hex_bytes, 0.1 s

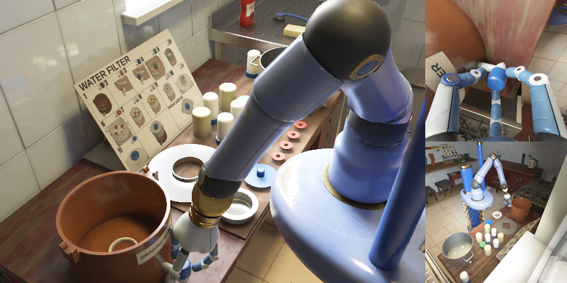R -70 724 508, -31 95 -3, 55 16 -82, 41, tips 0 -28 146, 25 14 147, -25 14 147. Base. Camera 805, -1 62 79, 100 1 0

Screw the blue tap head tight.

800800800800800800BE280081E8017D97F28018267E6801800800800
